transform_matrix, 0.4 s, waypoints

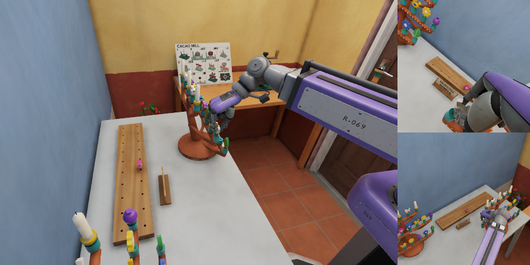R 415 -407 1047, 7 1 -100, 100 7 7, 0, tips 16 37 121, 16 61 122, 7 32 70, -8 29 65, -17 31 57. Base. Camera 606 158 1468, -17 -78 -60, -98 19 4
matrix: -0.066 0.996 0.067 0.415 0.998 0.065 0.007 -0.407 0.002 0.068 -0.998 1.047; gripper: 0.000; thumb: 0.016 0.037 0.121; index: 0.016 0.061 0.122; middle: 0.007 0.032 0.070; ring: -0.008 0.029 0.065; little: -0.017 0.031 0.057
base: 0.000 0.000 0.000

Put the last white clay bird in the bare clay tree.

matrix: -0.066 0.996 0.067 0.414 0.998 0.066 0.006 -0.407 0.002 0.067 -0.998 1.041; thumb: 0.018 0.050 0.116; index: 0.018 0.048 0.118; middle: 0.007 0.032 0.071; ring: -0.008 0.029 0.063; little: -0.016 0.031 0.058
